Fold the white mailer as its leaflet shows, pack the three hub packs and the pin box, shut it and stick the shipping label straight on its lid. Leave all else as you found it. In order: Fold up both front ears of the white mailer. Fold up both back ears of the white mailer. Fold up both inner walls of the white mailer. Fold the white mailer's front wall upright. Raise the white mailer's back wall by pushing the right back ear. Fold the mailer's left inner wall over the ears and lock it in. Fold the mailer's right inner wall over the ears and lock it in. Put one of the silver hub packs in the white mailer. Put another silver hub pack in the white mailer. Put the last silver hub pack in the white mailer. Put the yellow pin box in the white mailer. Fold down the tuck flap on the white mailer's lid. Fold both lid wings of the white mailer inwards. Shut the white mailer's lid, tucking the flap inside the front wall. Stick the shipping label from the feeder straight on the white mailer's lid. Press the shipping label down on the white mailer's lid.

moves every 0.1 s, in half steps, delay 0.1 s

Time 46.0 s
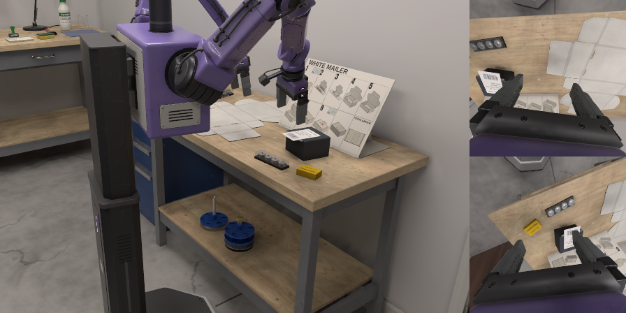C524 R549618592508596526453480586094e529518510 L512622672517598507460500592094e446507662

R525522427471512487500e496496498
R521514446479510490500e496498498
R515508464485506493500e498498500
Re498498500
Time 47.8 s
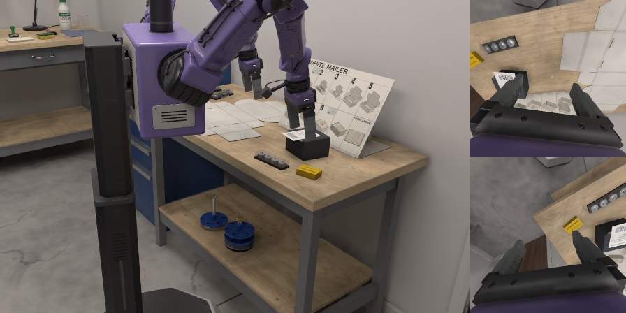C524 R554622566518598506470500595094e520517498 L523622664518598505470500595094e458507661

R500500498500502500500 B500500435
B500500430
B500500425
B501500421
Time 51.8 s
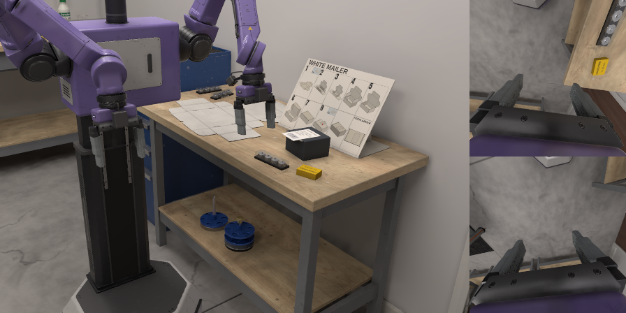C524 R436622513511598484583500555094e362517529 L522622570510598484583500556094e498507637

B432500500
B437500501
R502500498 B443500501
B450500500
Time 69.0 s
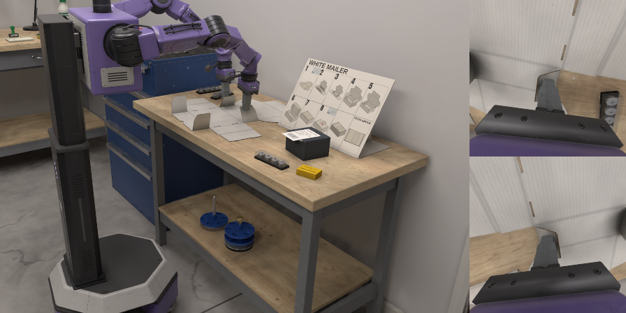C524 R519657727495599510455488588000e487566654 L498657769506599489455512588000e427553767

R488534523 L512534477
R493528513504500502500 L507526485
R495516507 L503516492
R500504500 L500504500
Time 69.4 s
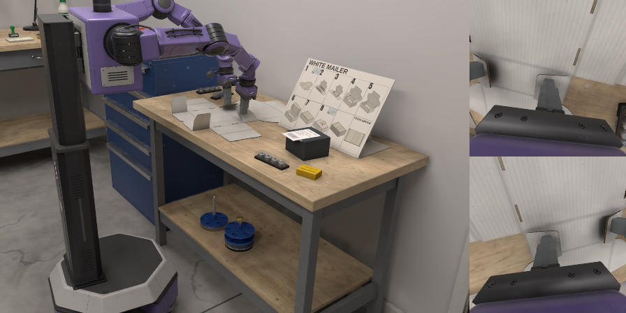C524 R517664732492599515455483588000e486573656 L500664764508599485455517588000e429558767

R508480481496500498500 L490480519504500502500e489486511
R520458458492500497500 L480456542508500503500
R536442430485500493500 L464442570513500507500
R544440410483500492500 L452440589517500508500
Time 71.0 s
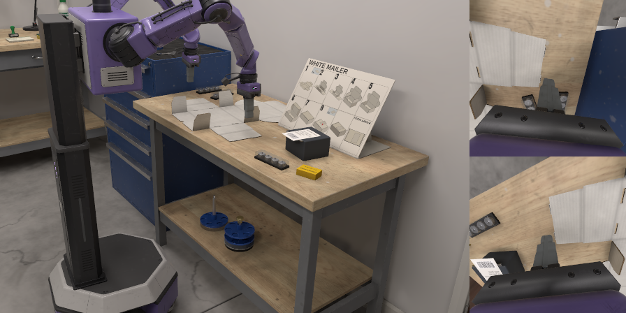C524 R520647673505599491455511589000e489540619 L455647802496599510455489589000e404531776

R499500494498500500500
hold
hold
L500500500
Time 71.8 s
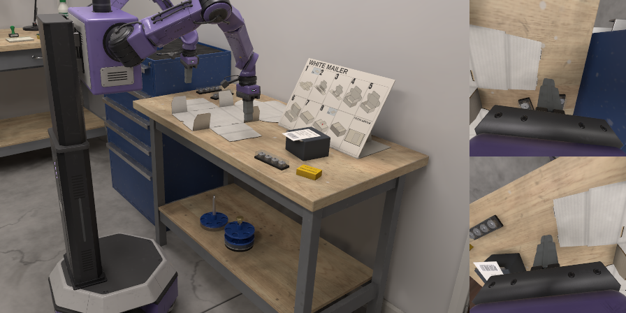C524 R520650670505599489455512588000e489540618 L452650803494599511455488589000e404531777

R500586500e521550528 L500586498
R500580500e519548526 L500580498
R500564500e514542521 L500564498
R498550500 L498550498
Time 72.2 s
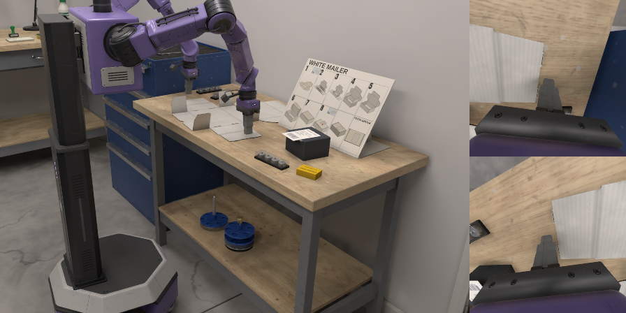C524 R520663670505599489455512588000e492548622 L453663802494599511455488589000e410540779

R496534504 L501534494
R491518513 L507518485
R492506519 L510506481500500498500
R493498515502500500500 L508502483498500498500
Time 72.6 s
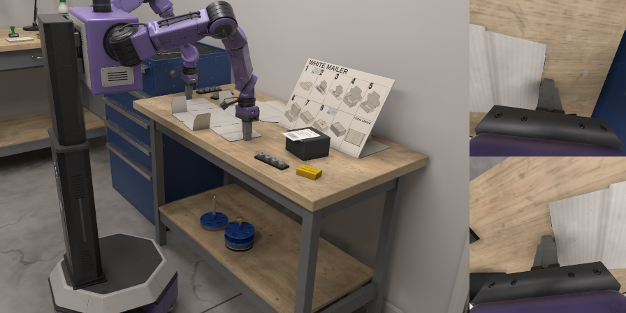C524 R519669671505599489455512588000e494553625 L453669801494599511455488588000e413544779

R499494508504500502500 L503496492496500498500
R498486504 L504488496
R499476506 L503476494
R495464507 L503464492
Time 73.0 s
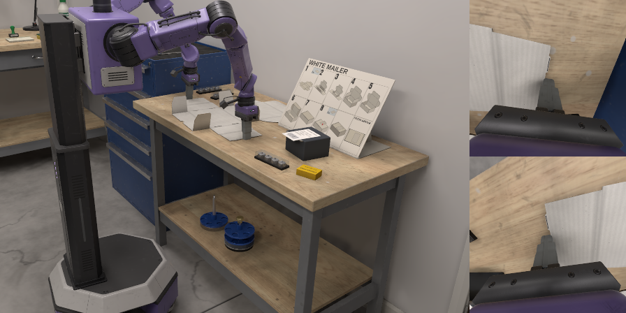C524 R519668672505599490455511588000e493552626 L454669800495599510455489588000e413544778

R491454513 L505454486
R488446521e489470493 L508448481
R485444530e490472497 L514444473
R481444538e488472503 L519444464
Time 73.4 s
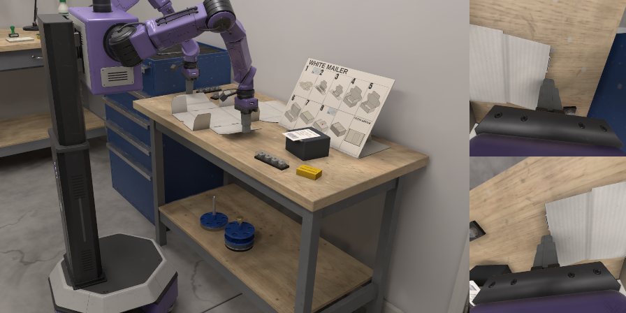C524 R518661674505599490455511588000e492548624 L454661799495599510455489588000e411539777

R488462525e492480501 L514462475
R504494496e499496490 L498496504
R517534470e510522483 L485534532
R522564460e517538484 L480564542
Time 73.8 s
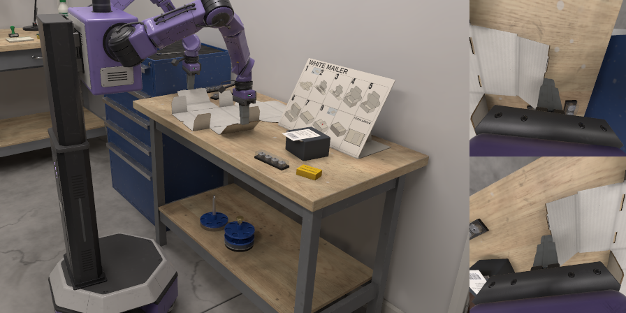C524 R517656676505599490455511588000e491544624 L455656797495599510455489589000e410534775

R517572466e516542499 L483574534
R508564481e513538507 L490566519
R500544496e507526513 L498544502
R495522509e503514514 L503520492
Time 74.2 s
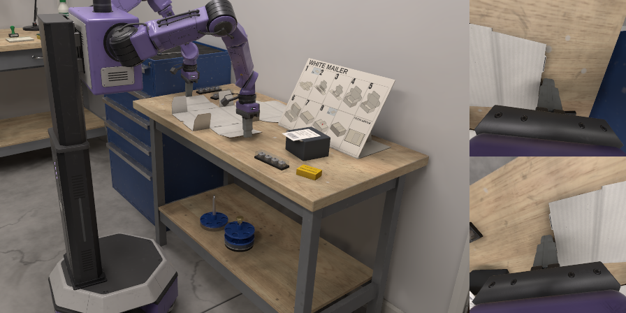C524 R520667671505599491455510589000e493551623 L453667802495599509455490589000e411542779

R493498513e500502504 L507496485500500498500
R493476513502500502500e497490494 L505476487498500498500
R491456515504500502500 L507458485496500496500
R488442521508500503500 L510444479491500495500
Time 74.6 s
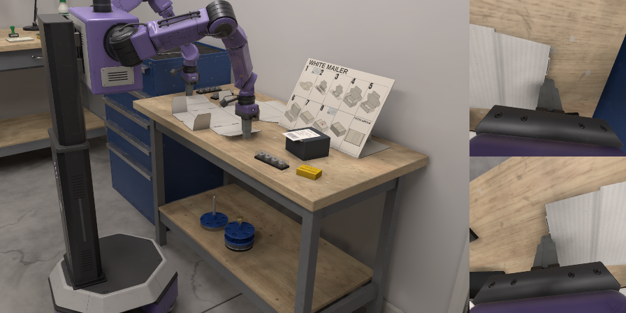C524 R519667673504600491455510589000e493552624 L454667800496600509455490589000e412543779

R483432532511500505500 L515434466489500495500
R476426544511500507500 L522426454489500495500
R468424561511500507500e487470495 L532424437489500495500
R461428578511500505500e487472509 L541426422489500495500
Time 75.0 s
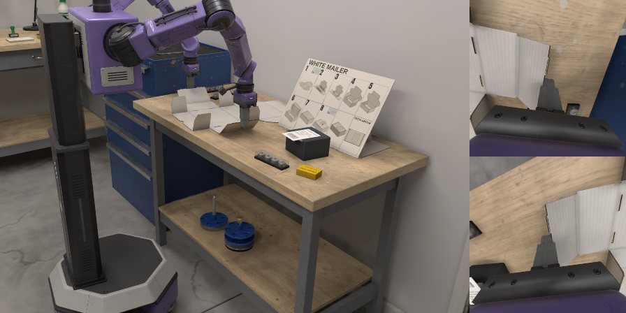C524 R516656678502600496454504589000e492546621 L456656795499600504454496589000e407536778

R454434591513500505500 L546434411487500495500
R451444597513500507500 L549444405487500495500e496474478
R449454599511500507500 L549456403487500495500
R449466599511500507500 L551466401487502495500
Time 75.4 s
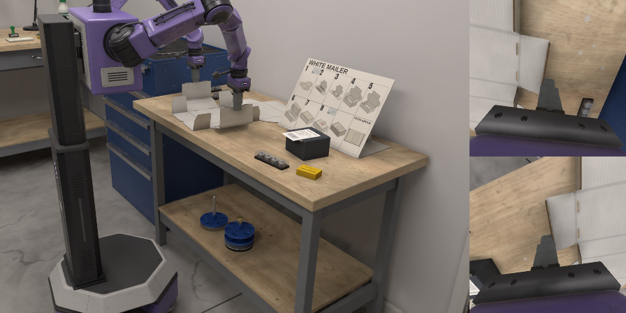C524 R509645692499600503454497589000e489542624 L464645780502600497454503589000e405530774

R449480599511502505500e493504555 L551480399487502493500
R449494599513500505500 L551494401489500493500
R453510595513500505500 L547510405489500493500
R456522586513500507500 L544522414489500495500
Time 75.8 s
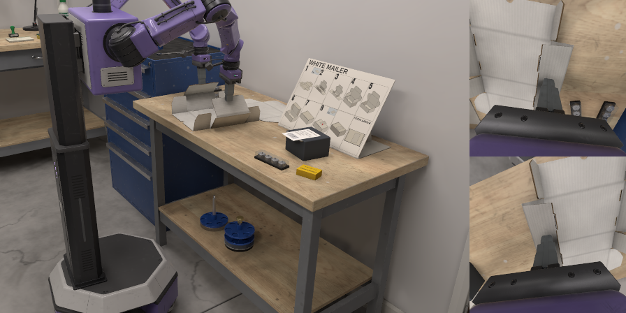C524 R500642709496600509455490589000e488542634 L472641763505599491455510589000e409528770

R463530572513500507500 L537530426487500495500
R471534557511500505500 L529532443487500495500
R480528540508500503500 L520528460489500495500
R490516521506500503500
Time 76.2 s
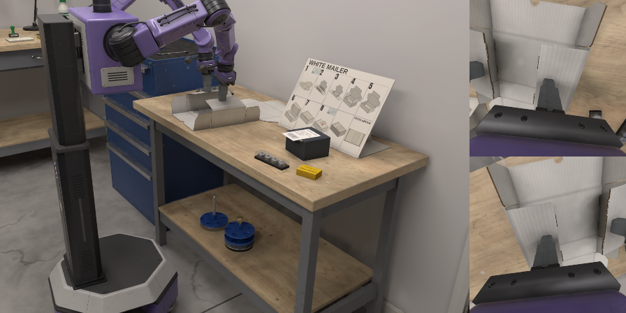C524 R494646721492599515455483588000e487546642 L479646751508599485455517588000e415532767

R500498502502500500500e505506491 L498496502500500500500
R510478481498500498500e504490480 L484468528506500503500
R521456464491500495500 L470436545513502507500
R530436453487500493500 L458412550519504508500e445438489
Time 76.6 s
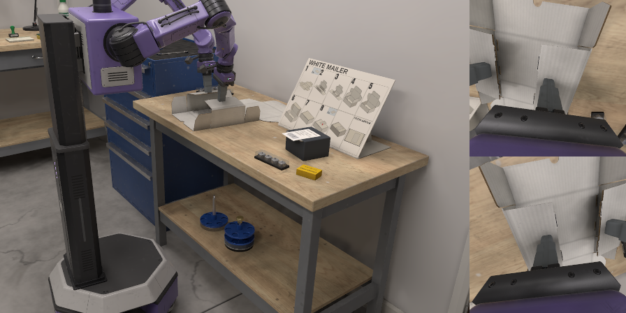C524 R494646721492598515455483588000e488548643 L478645752508599485455517588000e415532767

R534426459485494491500 L452414529521520506500e444438483
R540428476485480491500 L455440494518546502500
R538446502487464491500 L462474459514568501500
R535474527491448495500 L468498441510582499500
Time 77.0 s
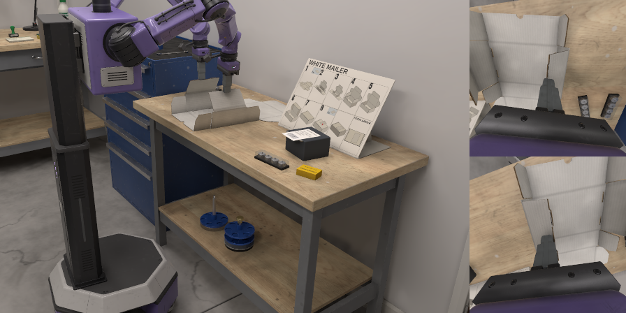C524 R499635715496600509452490587000e486541638 L472632756504600494464507593000e406522765

R526500544496438496500 L474510434508586497500
R523512550500434498500 L476514432506586497500
R519518552502432498500e508558541 L475516430506586497500
R521520550502432498500e506562542 L475518426508586495500e512506497
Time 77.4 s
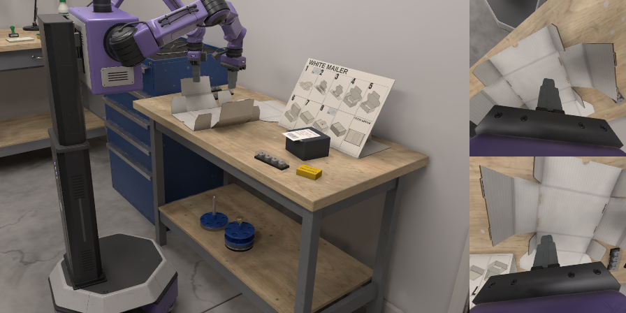C524 R504633722496600504422495563000e487546644 L466633744504600498518501598000e405520763

R520530546500432496500e500564542 L475526422508586495500
R522540542500434496500 L476536414510584495500
R521554534499436494500 L479550408510580497500
R520568522497440494500 L481564401512576497500
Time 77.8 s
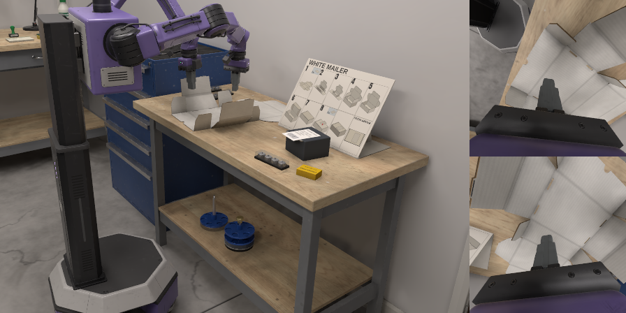C524 R508638730496600502404496528000e487557651 L462638731506600501563495577000e409522761

R517570512497450492500 L485566407510564497500
R514560505497462494500 L489556423508548497500
R510540503499476494500 L493538448504532498500
R504522502 L496520474502516498500
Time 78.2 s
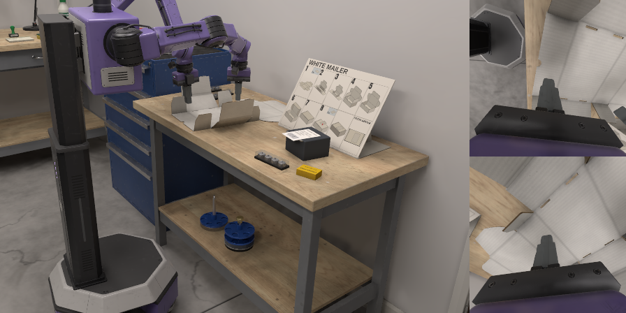C524 R511649732499600500400499500000e485566657 L460648716508600505586490549000e419525749

hold
L498500498
R500500500
hold
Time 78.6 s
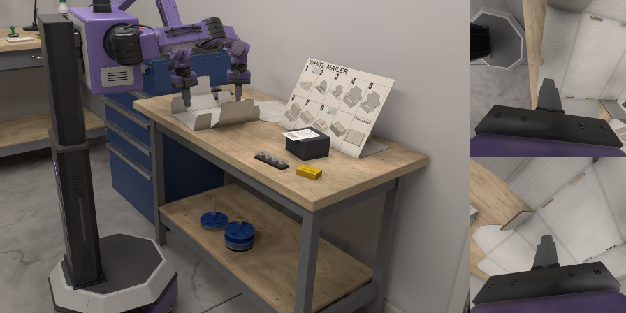C524 R511651733500600500400500496000e485568658 L459650714509599505589489545000e421526745

R500504500500500500540 L500504500500500500540
R500522502500500500540 L502520500500498500540
R500544504500498500540 L504540500500498500540
R500566504500498500540 L506562499500496500515e538536472
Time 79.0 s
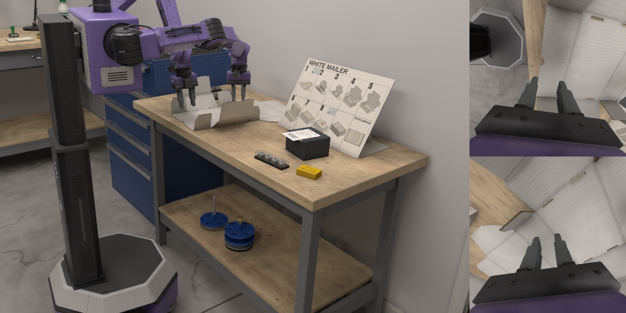C524 R511652733500600500400500496028e485568658 L459651714509599505588489545039e422526745

R500576504500496500532e489558515 L506572501e541544468
R500574504 L504572500e539546468
R500564502 L502562500e532542479
R500550500 L500548498e525538490
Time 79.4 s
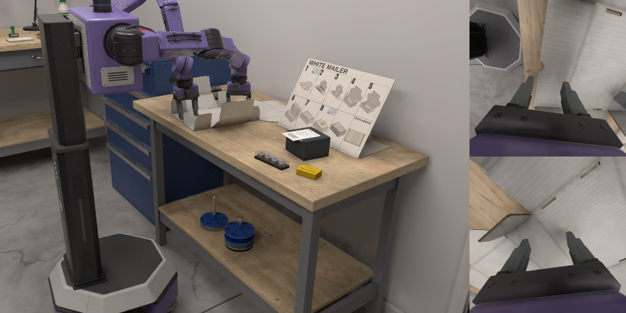C524 R511663733500600499400500495072e483577661 L460662714509599505588490547054e428533740

R500540500 L502536502e518532502
R498528498 L513522509e511526515
R496526498 L526510516
L528504516
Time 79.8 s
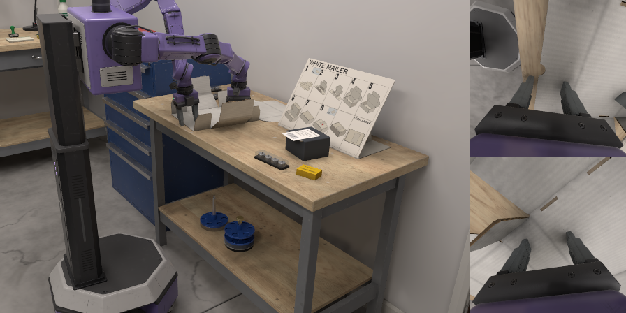C524 R511669733500600500400500495071e482582662 L460669714509599505588490547055e432539740

R496526498 L525502514
L517494508
L519484508
L521470510
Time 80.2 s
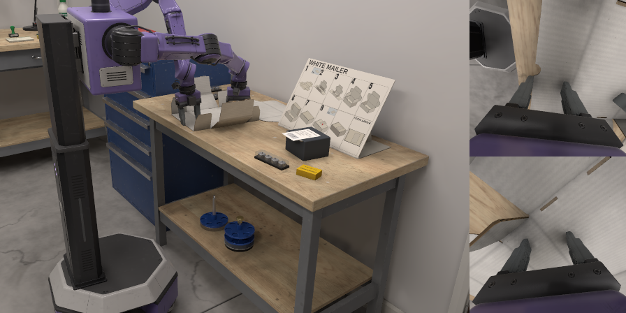C524 R511669733500600500400500495071e482582662 L462668715508600504588491547056e432541744

L525462512
L529458513
L532458515
L534460517
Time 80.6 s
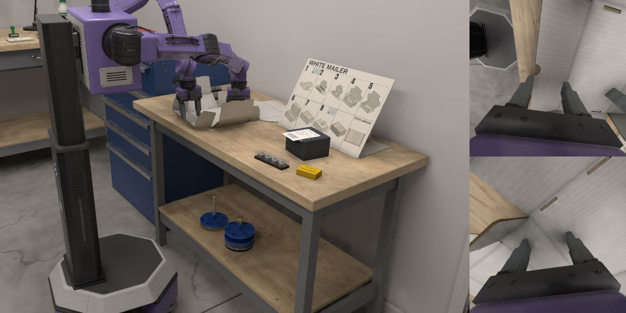C524 R511669733500600500400500495071e482582662 L463663716507600504588492547057e430538747

L536464517
L536468517
L530474515
R498522498 L506494501
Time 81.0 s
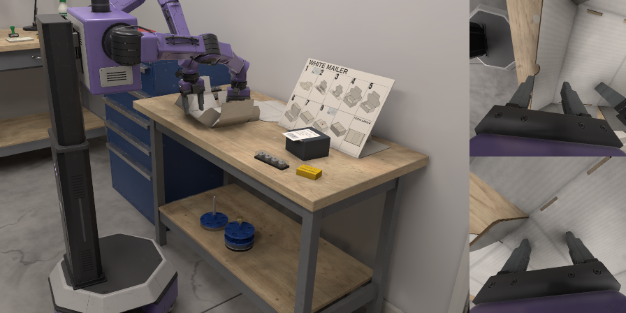C524 R511669733500600500400500495071e482582662 L466657717507600504588492547056e427535750

R500518500 L479518486e503490468
L464546477e517502448
L462564477e527516441
L477564488
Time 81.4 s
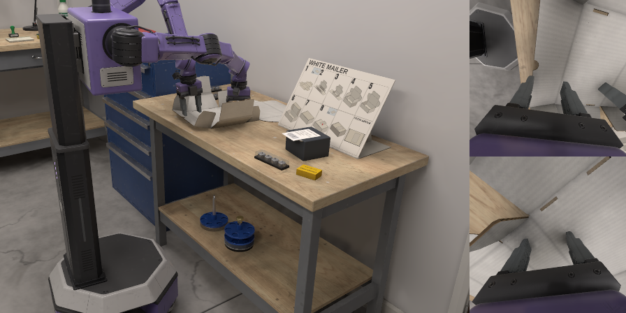C524 R511669733500600500400500495071e482582662 L464658716509599505588490547054e427534747

L494554499
L509530505
L515510509
L519484510
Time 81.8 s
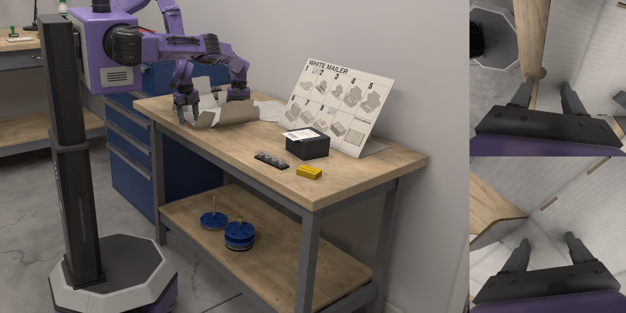C524 R511669733500600500400500495071e482582662 L461668714509599505588489547054e431538741

L519468510
L523454512496500500500
L528450516492500501500
L536452521486500501500
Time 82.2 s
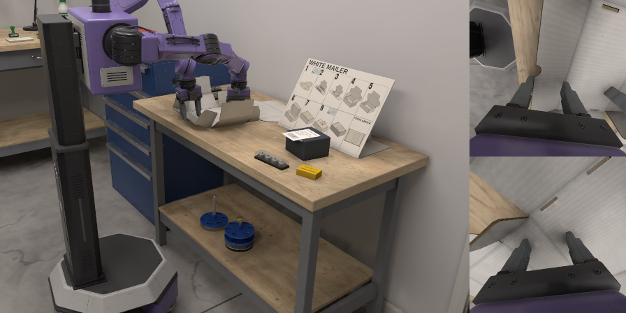C524 R511669733500600500400500495071e482582662 L463663715509599505588490547055e430537745

L542460522484500503500
L544474524484500503500
L544486524484502503500
L536506519488500503500
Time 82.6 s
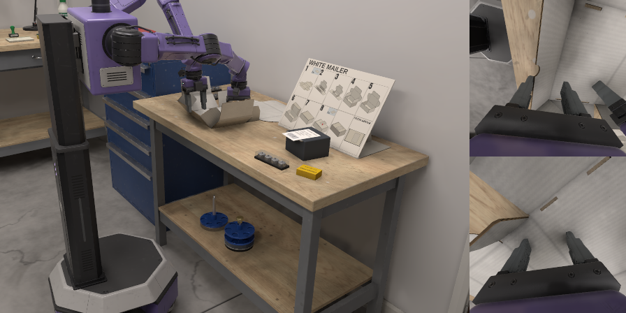C524 R511669733500600500400500495071e482582662 L469655719507600495588496548055e425537758

L525518514492500503500
L515520509
hold
hold
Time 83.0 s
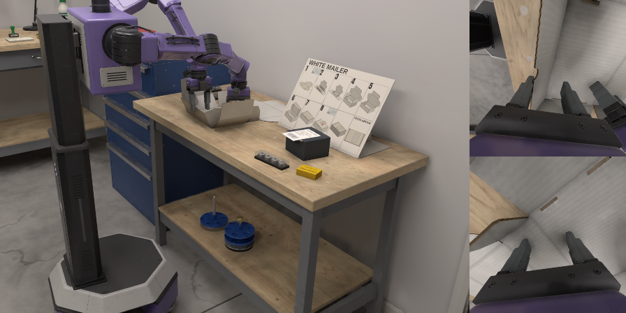C524 R511669733500600500400500495071e482582662 L472656720504599491588501548055e425542764

hold
L507504505
hold
L507504505500500500460
L507504505500500500460
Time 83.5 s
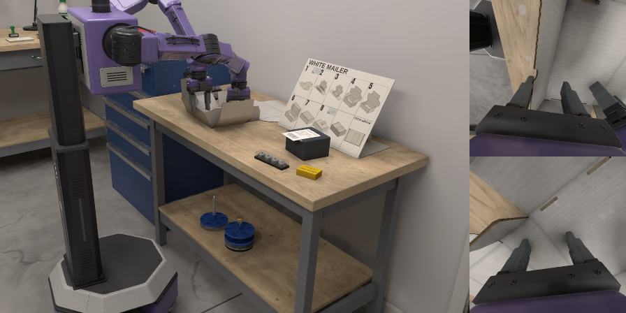C524 R511669733500600500400500495071e482582662 L472657720505599491588500548055e425543763

L507506505500500500460
hold
hold
hold
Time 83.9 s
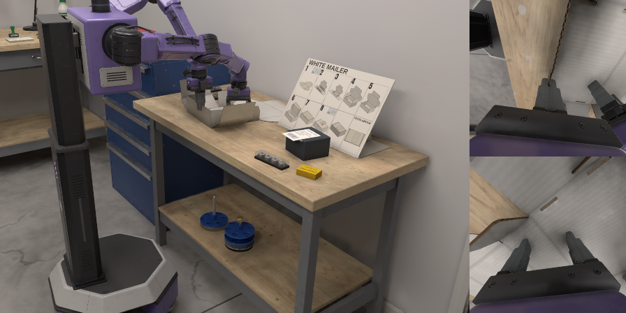C524 R511669733500600500400500495071e482582662 L473656721506599491588499548003e425542763

R500502500
R500472500 L502518502
R502432500 L502520502
R508392499
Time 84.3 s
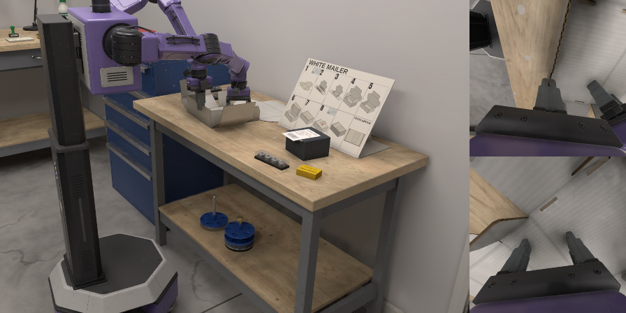C524 R511668733500600500400500494072e482581662 L473656721506599491588499548003e425542763

R529386493504500496500 L500522502
R561406482507500489500
R586446474509500485500
R592496471508500483500e519496464
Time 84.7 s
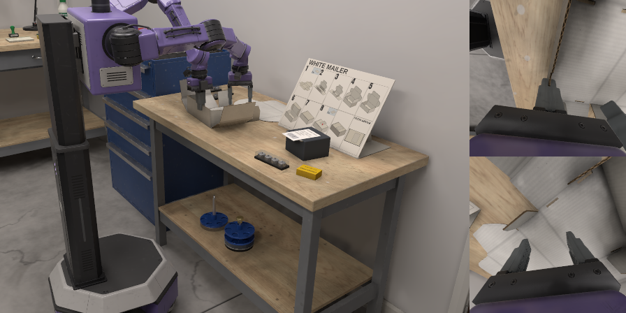C524 R514651732503600502400503494072e486569657 L473656721506599491588499548003e425542763

R574540479507500485500e512524479
R545576488e506548495
R515580493
R489564491
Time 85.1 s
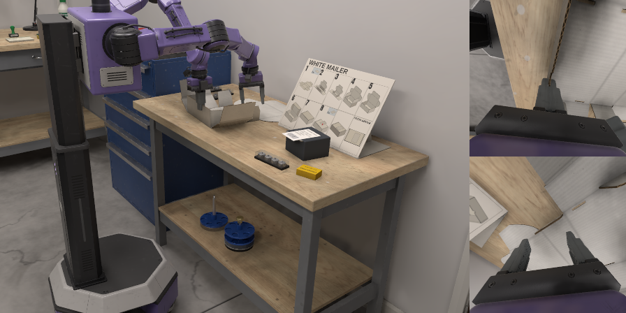C524 R527653728512599506401512495072e488570653 L473656721506599491588499548003e425542763

R479534490
R479506490
R483490492
R479482492
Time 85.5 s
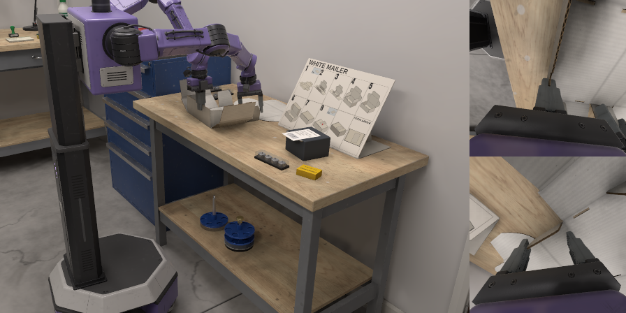C524 R525660726513599507401514495073e489572652 L473656721506599491588499548003e425542763

R473478488
R469474487
R464474481498498504500
R462476479497492506500
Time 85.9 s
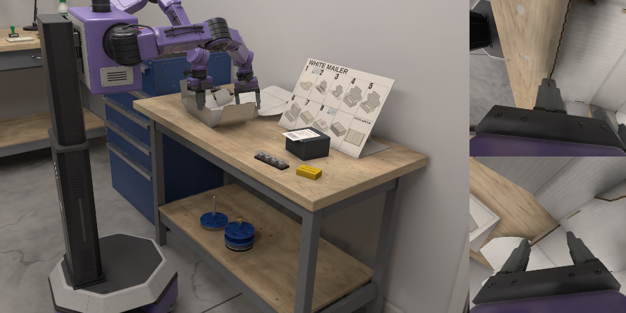C524 R522656725514599507401514495073e490566649 L473656721506599491588499548003e425542763

R460480476493482509500
R457484472491470511500e509486471
R457486470489462511500e509490471
R457492468489458513500e511500469
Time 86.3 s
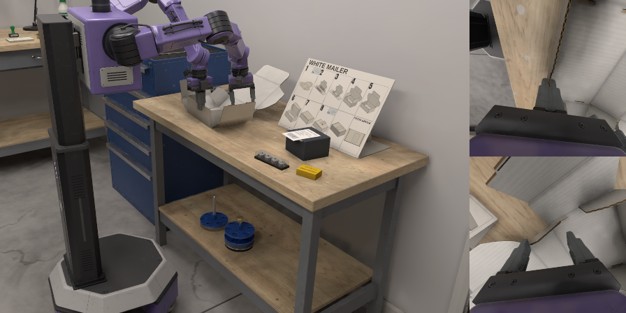C524 R515651721511599506402512486073e491561644 L473656721506599491588499548003e425542763

R457496468489456515500
R459502470489456515500
R461506473491464513500
R466510477
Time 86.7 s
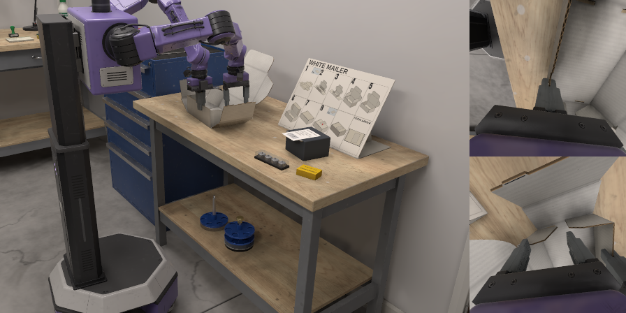C524 R508649715504600503408505461073e493560639 L473656721506599491588499548003e425542763

R472514483
R477514488
R485516491
R491516495
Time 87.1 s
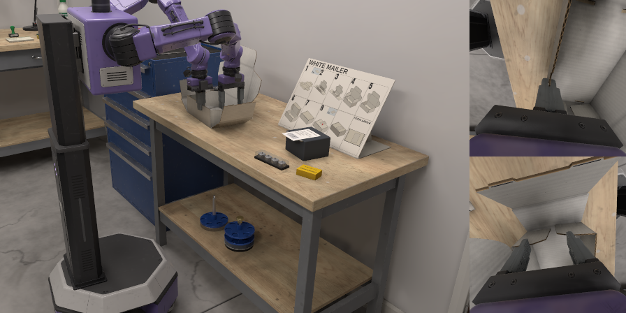C524 R503650712501600501412502453072e493559636 L473656721506599491588499548003e425542763

R496516500
R495514509
R495514513
hold
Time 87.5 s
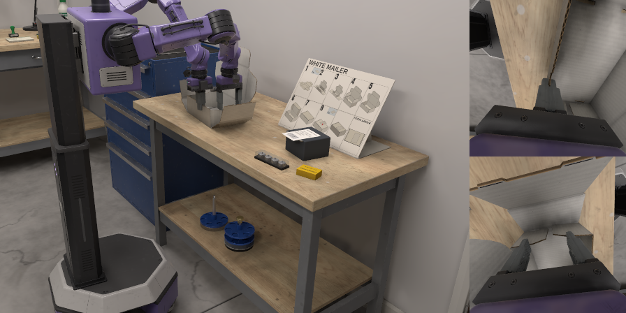C524 R501650712502600501412502453072e493559637 L473656721506599491588499548003e425542763

hold
hold
hold
L504504502500500500500
hold
